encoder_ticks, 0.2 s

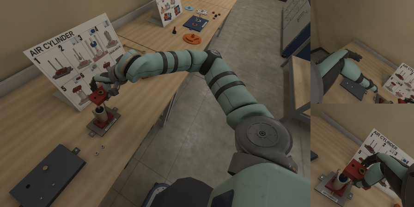R joints 72 69 -51 112 80 -78 89, 568 -186 173, 12 22 -97, 99 0 12, 45, tips 13 12 104, 18 69 105, 3 69 105. L joints 75 73 -26 134 -151 105 -66, 481 153 353, 52 -74 -43, -70 -66 28, 81, tips 13 10 103, 18 -89 104, 3 -89 105. Torso joints 230. Base. Camera 255 17 596, 24 -54 -81, -85 -52 10
2867,2830,1472,3321,2961,1161,3057,45,13,12,104,18,69,105,3,69,105,2900,2876,1756,3573,334,3247,1302,81,13,10,103,18,-89,104,3,-89,105,230,0,0,2048

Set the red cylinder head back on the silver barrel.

2886,2792,1459,3319,2945,1138,3088,30,14,34,100,18,54,103,3,61,104,2899,2877,1757,3574,335,3246,1303,81,13,10,103,18,-89,104,3,-89,105,230,0,0,2048
